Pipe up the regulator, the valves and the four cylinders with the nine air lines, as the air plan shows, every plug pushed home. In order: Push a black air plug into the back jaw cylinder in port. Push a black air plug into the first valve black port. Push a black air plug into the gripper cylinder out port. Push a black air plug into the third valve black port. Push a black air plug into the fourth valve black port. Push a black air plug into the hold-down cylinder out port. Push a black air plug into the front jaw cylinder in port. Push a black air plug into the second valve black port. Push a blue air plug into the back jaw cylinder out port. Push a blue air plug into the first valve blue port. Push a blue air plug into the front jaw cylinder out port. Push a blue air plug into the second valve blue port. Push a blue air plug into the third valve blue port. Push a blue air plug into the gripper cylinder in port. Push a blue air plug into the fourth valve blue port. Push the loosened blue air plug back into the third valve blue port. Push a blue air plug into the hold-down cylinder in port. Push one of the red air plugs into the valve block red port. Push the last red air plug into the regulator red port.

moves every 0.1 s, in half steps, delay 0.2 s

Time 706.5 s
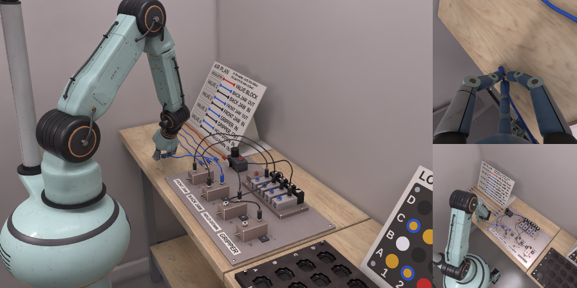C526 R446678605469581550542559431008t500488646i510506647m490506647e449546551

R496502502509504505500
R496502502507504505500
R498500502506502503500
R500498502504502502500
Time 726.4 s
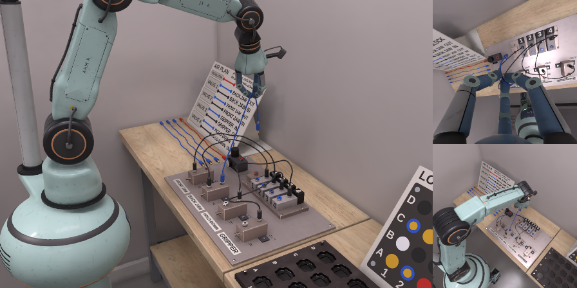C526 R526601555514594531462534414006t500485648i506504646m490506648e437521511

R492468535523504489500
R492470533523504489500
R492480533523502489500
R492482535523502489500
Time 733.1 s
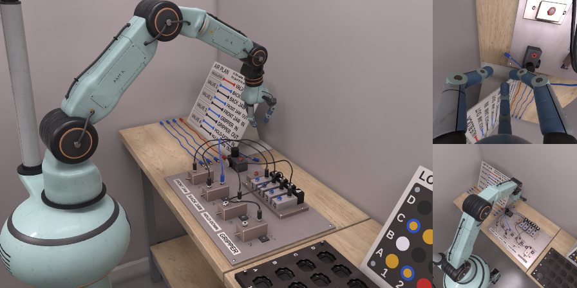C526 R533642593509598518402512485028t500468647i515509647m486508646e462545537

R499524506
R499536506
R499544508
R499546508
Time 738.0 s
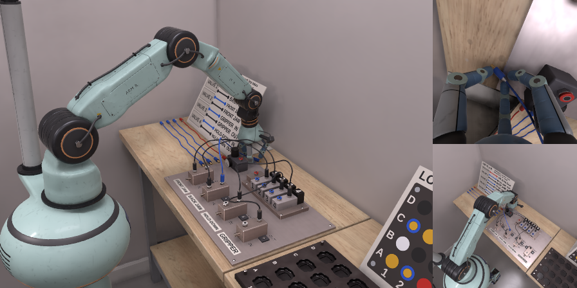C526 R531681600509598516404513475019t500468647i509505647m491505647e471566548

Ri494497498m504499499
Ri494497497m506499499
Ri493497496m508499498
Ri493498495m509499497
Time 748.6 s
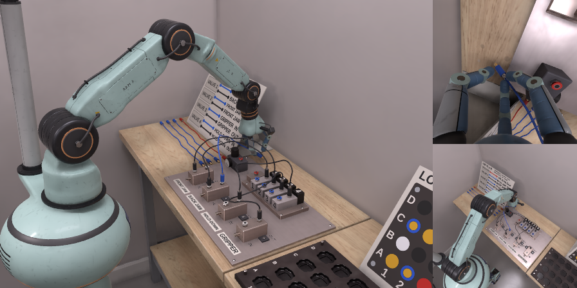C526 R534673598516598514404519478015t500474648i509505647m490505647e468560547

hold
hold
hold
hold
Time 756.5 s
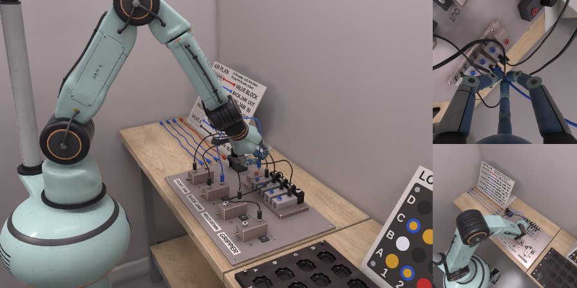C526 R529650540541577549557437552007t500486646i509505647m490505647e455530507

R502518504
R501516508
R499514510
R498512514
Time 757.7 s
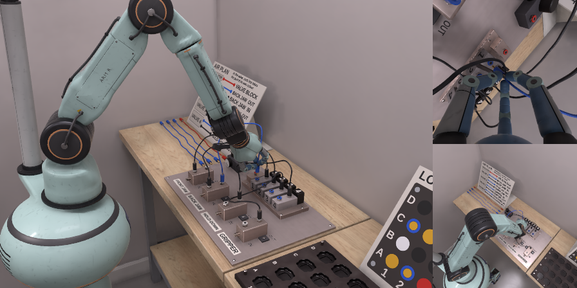C526 R529657545538576552559437549007t500486646i509505647m490505647e461534509

hold
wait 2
R500506500504500502500
R500510502508500501500
R502512500
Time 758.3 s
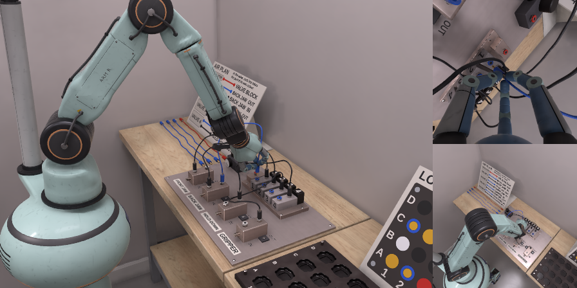C526 R529657545538576552560437549007t500486646i509505647m490505647e461535509

R500510500
R498506500
hold
hold
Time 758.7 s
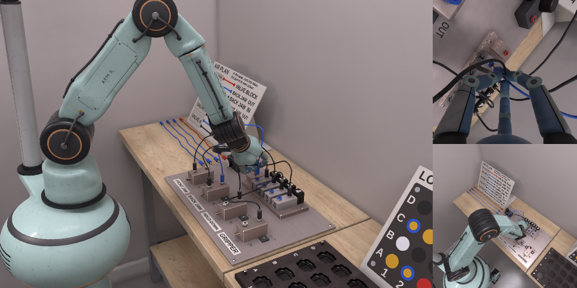C526 R529659546538575555560435547007t500486646i509505647m490505647e463536509

hold
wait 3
R502502500
R502502502
R502502502
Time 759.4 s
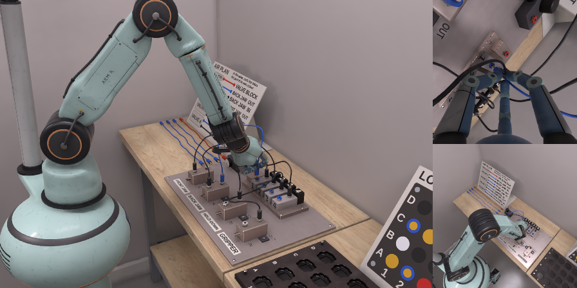C526 R529659545538575555560435547007t500486646i509505647m490505647e463536509

R500504500
R500506500
hold
R500504500
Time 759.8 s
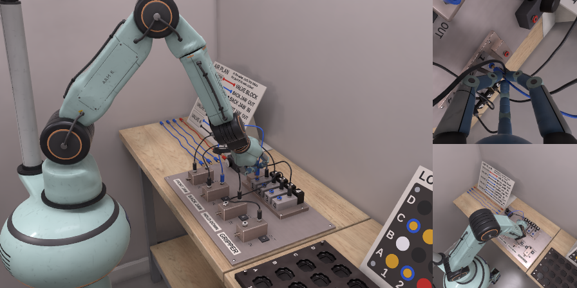C526 R529660546538575555560435547007t500486646i509505647m490505647e464537509

R500506500
R500506500
R500506500
R500506500
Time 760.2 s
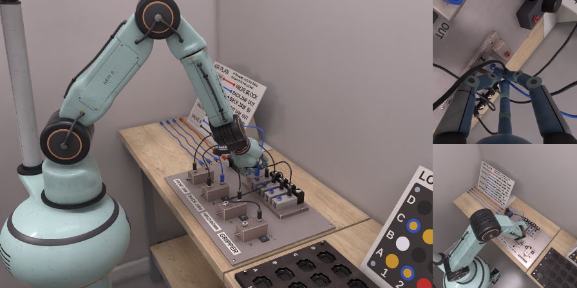C526 R529661546538575555560435547007t500486646i509505647m491506647e465537509

R500506500
R500504500i498499499m501498499
Ri497498498m501499499
Ri498499499
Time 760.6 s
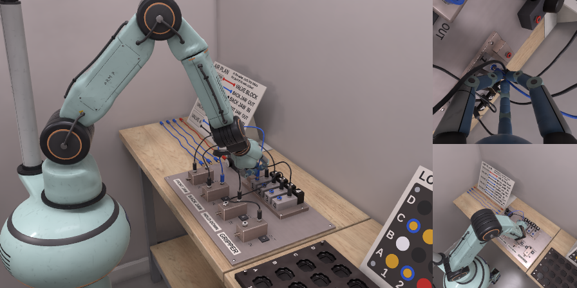C526 R529662546538575555560435547008t500486646i509506647m491506647e465538509

Ri499499499
Ri499499500m502498499
hold
Ri499499500m501499500
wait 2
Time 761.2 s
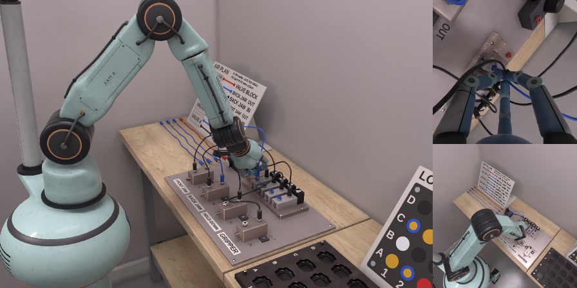C526 R529662546538575555560435547007t500486646i509506647m491506647e465538509

R500504500
R498506500
hold
R500506502m502499499
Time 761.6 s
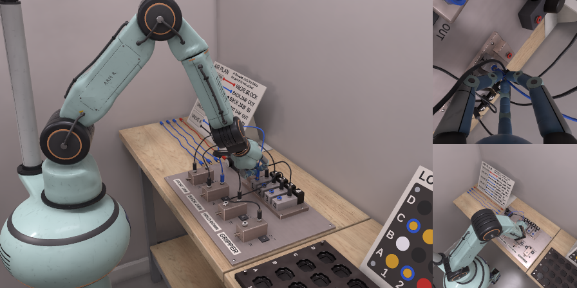C526 R529662546538575555560435547008t500486646i509506647m491506647e466538509

R500506502m503498498
R500506500
R498506500m504496498
R500508500m503496498
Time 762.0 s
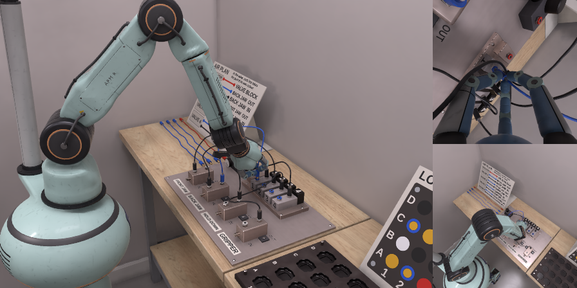C526 R529663546538575555560435547008t500486646i510507648m492506646e466539509

Ri496496497
Ri494496496m501496499
Ri492495495m500495500
Rt500501501i491495495m499496501
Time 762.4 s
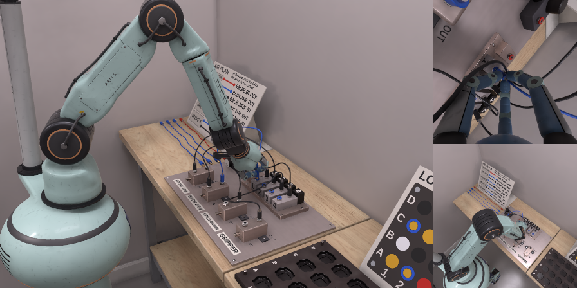C526 R529664546538575555560435547006t500486647i510505647m492505646e466539509

Ri491495494m499497501
Rt500502500i490496495
hold
hold
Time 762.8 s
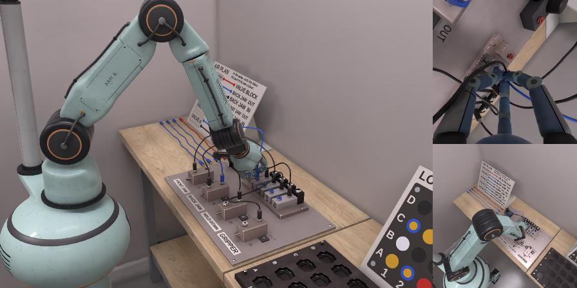C526 R529663546538575555560435547006t500486648i508504646m491504647e466539509

hold
Rt500492499i512506501m491507499
R500502502t500491499i514508500m490508498
Rt500491499i515508500m489508498
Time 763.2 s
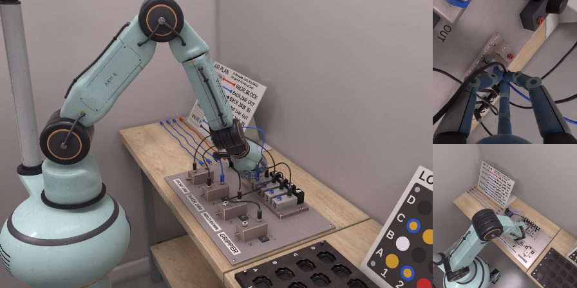C526 R529663546538575555560435547008t500486647i508505646m489505647e466539509

Rt500497500i506504501m495503500
Rt500501500i500500501m499500501
Rm502498501
hold
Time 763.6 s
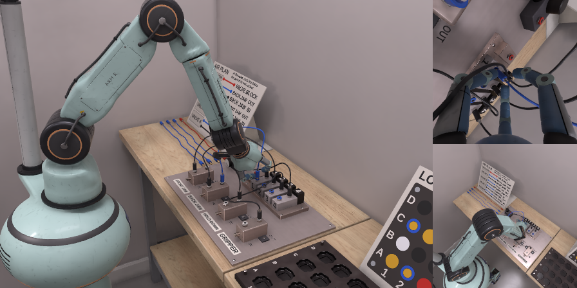C526 R529664546538575555560435547030t500478646i521512647m480512646e466539509

hold
Ri499499499
hold
hold
hold
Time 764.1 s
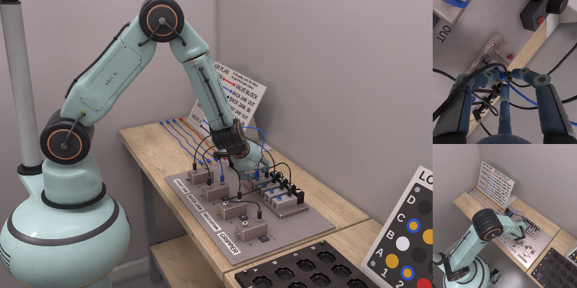C526 R529664546538575555560435547025t500480646i518510646m482510646e466539509

R500500500498502502500
R500500502495504507500
R500500502489508511500
R502500504486510516500
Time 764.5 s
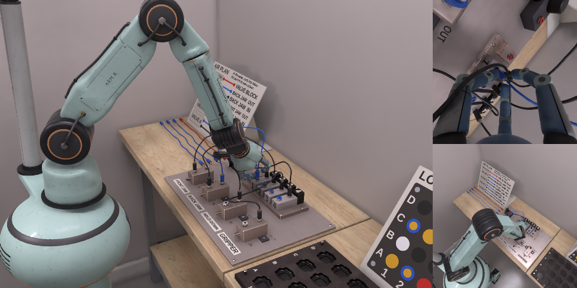C526 R529664546537576553562437547025t500479646i518510646m482510646e466539510

R502500504484512516500
R502502502484512518500
R502500502482514518500
R502500504482514518500
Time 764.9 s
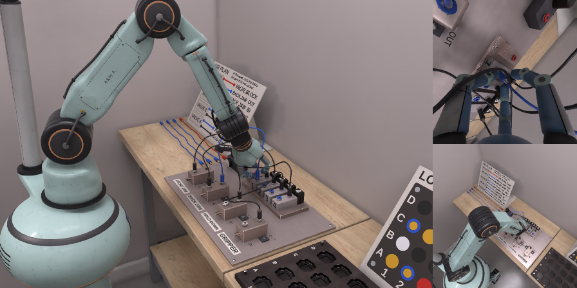C526 R529664546531586541572451548025t500480646i518510646m482510646e464537513

R502502504484514518500
R502502504484514518500
R502502504482512518500
R502502504482512518500
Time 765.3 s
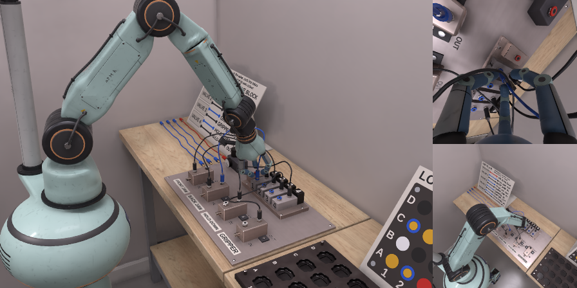C526 R530664547523593528583467546025t500480646i518510646m482510646e463538517

R502502502482514518500
R502502502482514518500
R502502502482514518500
R502502504482514518500
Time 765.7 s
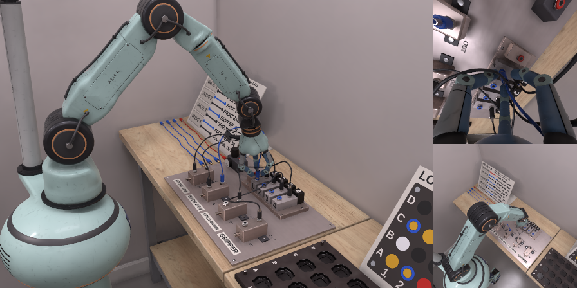C526 R530665547512598513590484541025t500480646i518510646m482510646e465541521

R502502502486512516500
R502500502489508511500
R500500500493506507500
R500500500496502502500
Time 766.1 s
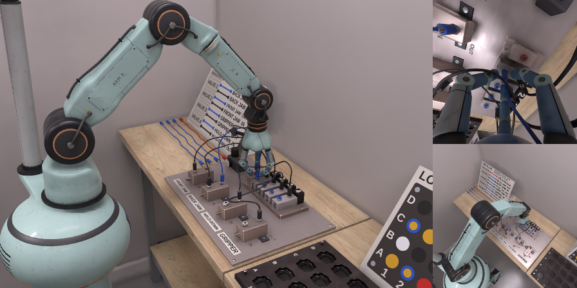C526 R530665547501600502594498534025t500480646i518510646m482510646e468545524

hold
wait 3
Rt500504500i496498500m504498500
hold
Rt500504500m504498500
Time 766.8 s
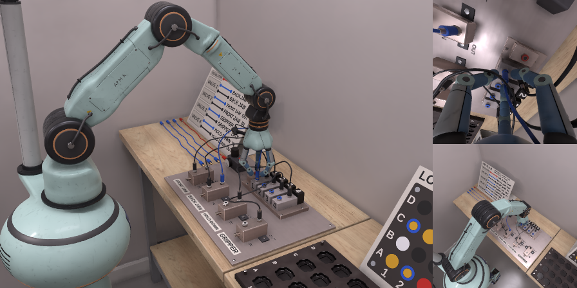C526 R530665547500600500594500533024t500480646i517510646m483510647e468545524

Rt500504500i496498500m504498500
Rt500504500i496498500m504498500
Rt500504500m504498500
Rt500504500i496498500m505497500
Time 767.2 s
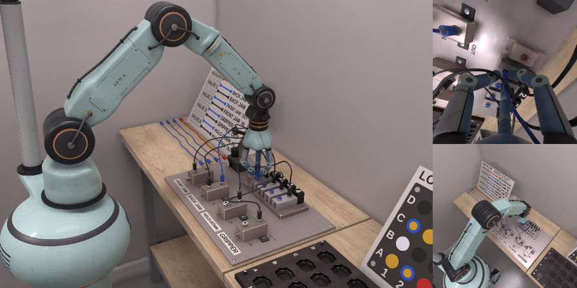C526 R530665547500600500594500533014t500485646i513508646m487508647e468545524

Rt500504500i500501500m500500499
Rt500504498i494497497m507496496
Rt500514493i482490489m519489488
Rt500522487i472484480m529483479
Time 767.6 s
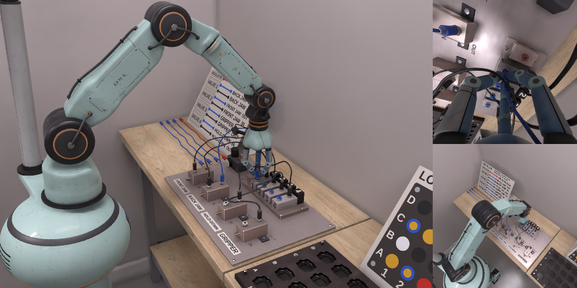C526 R530665547500600500594500533008t500489646i511506646m489506646e468545524

Rt500517490i477487485m524486484
hold
R500500502
R498500502
hold
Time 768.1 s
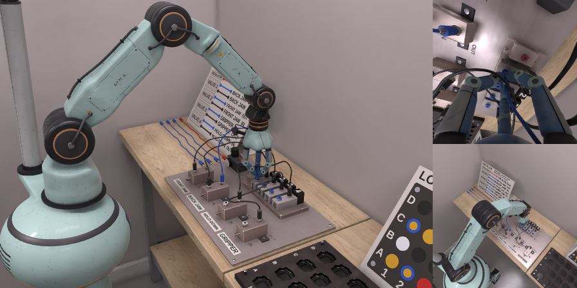C526 R530665547500600500594500533006t500490646i510505646m489506647e469545525

hold
hold
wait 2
R498502502
R498506502
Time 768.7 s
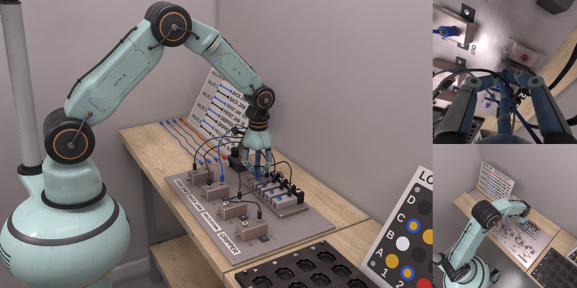C526 R530665547500600500594500533006t500490646i510505646m489506647e468545525

R498508500t500518489i477487483m525486482
R500510500t500520487i474485480m528484479
R500512500t500522486i471484477m530483476
R498514500t500523485i470483476m531482475
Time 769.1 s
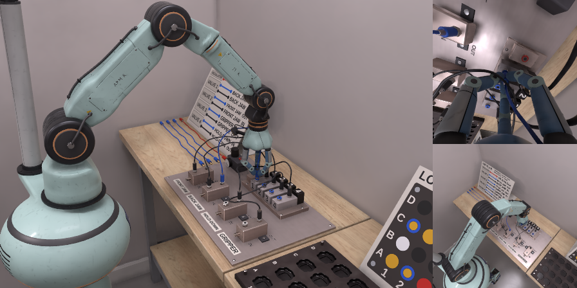C526 R530666547500600500594500533006t500490646i510505646m489506646e469545525

R498516500
R498518500
R498520500
R498518500
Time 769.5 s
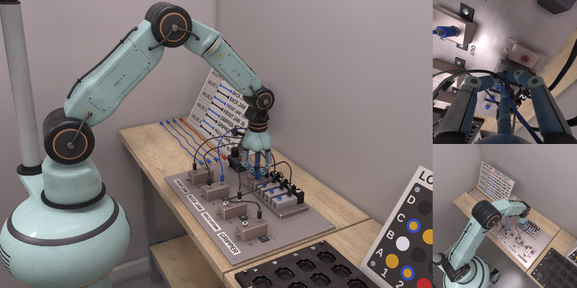C526 R530667547501600500594499533005t500491645i510505646m489506646e469546525

R498518500
R498520502
R498522502
hold
hold
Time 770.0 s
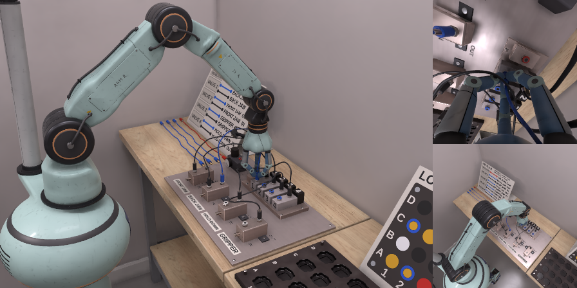C526 R530667547501600500594499533005t500491645i510505646m489506646e469546525

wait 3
R498518500
R498514500
R498510500
R498506502
R498502502
R498498502
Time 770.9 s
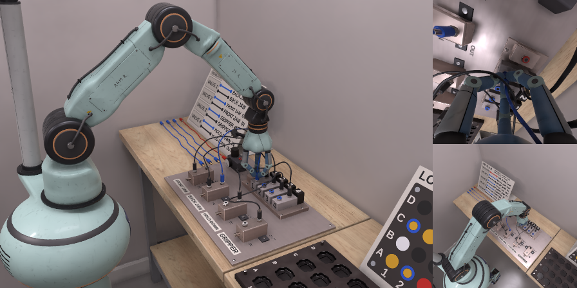C526 R530667547501600500594499533005t500491645i510505646m489506646e469546525

R498496502
R498492502
hold
hold
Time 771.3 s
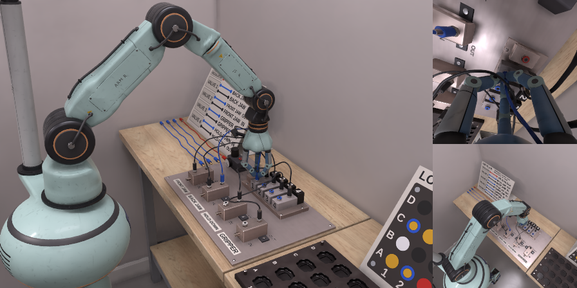C526 R530667547500600500594500533006t500491646i510505646m489506646e469546525

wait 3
R498496500t500520487i473486479m528484478
R498498500t500508494i486493490m515492489
Rt500493500i503503499m498501498
Rt500488501i509506500m492505500
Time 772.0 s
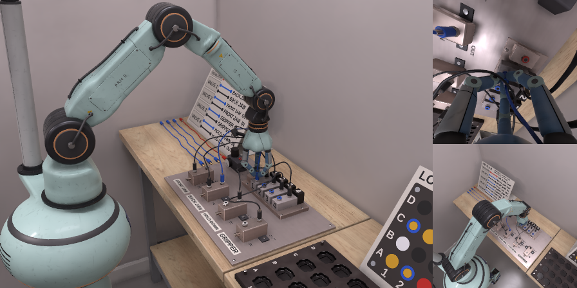C526 R530667547500600500594500533006t500490646i510505646m489506646e469546525

R498486500t500487502i510507501m491506501
R500474500t500491501i509506501m492506501
R500460500t500498500i505503501m497502500
R500448498
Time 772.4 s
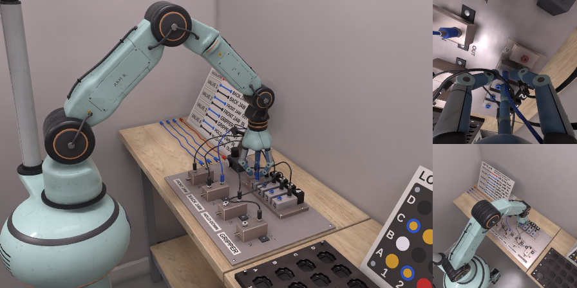C526 R529663547500600500594500533030t500477647i520512646m480512647e468544524

R500444500m501499500
R502446500
R502444502i500500501
R500444502
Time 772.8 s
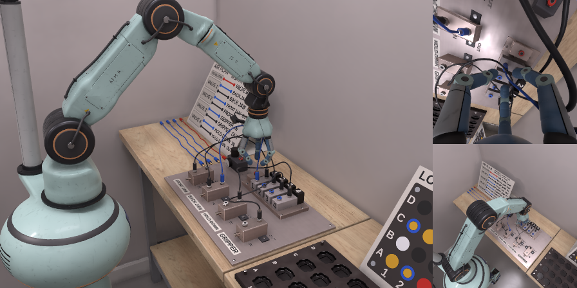C526 R529652547500600500594500533029t500478646i520512647m480511646e463539522

R500440504i500501500
R500436504i502502500
R503430506
R505424508i507507502
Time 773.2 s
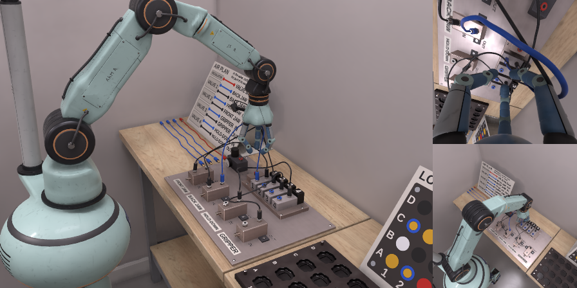C526 R529642546499600498594502533023t500478646i513505645m481511646e459536521

R503416512508494497500i510510503
R493432509506488499500i506505501
R489450511502484500500i501500500
R485452514500484502500i499498500
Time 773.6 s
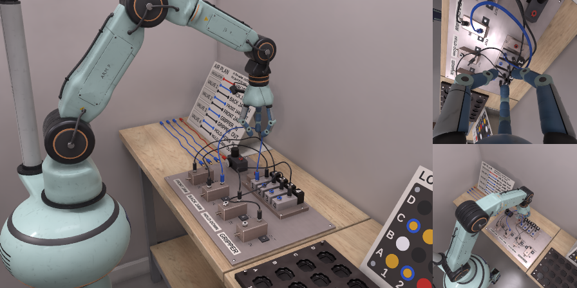C526 R529628548500600500593500538030t500478646i521513647m481511646e454532519

R480452520500484502500i498498500
R477454525500482500500
R473462529500480500500
R467472532500480500500
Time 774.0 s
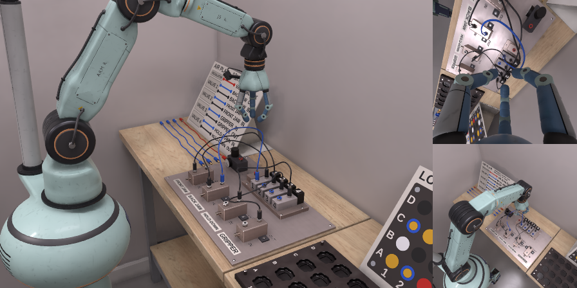C526 R525617552500600500587500549028t500478646i519511647m481511646e449528519

R468482534500476500500
R469494532500472502500
R473500529500470502500
R473502529500468500500
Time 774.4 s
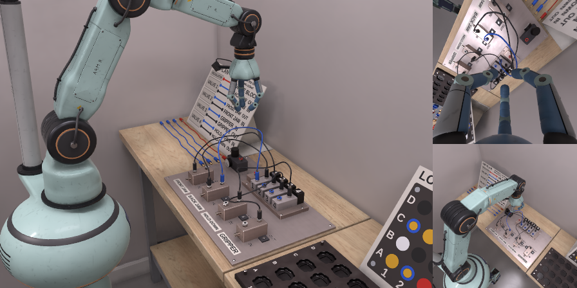C526 R517613560500600500575500566028t500478646i519511647m481511646e444526520

R471500529500470500500
R467500532500470500500
R465498532502470500500
R465498530502470502500
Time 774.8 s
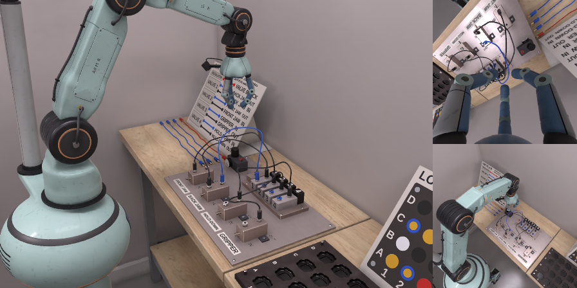C526 R511613566500600500558500582028t500478646i519511647m481511646e441525522

R465500532500470502500
R466502534500470500500
R473500527500478500500
R480500516500484500500
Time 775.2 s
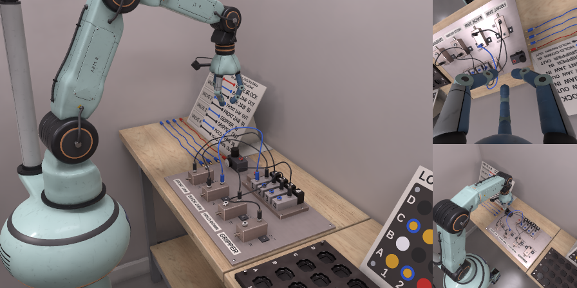C526 R504613573500600500540500591028t500478646i519511647m481511646e438524523

R491500507
hold
R500500500
hold
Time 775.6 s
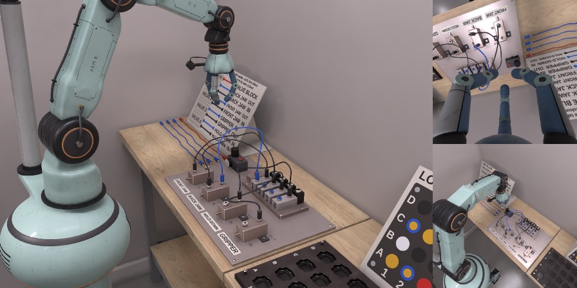C526 R501613575500600500534500594028t500478646i519511647m481511646e436524524

hold
Rt500487500i496498500m504498500
Rt500485500
Rt500485500m504498500
Rt500490500
hold
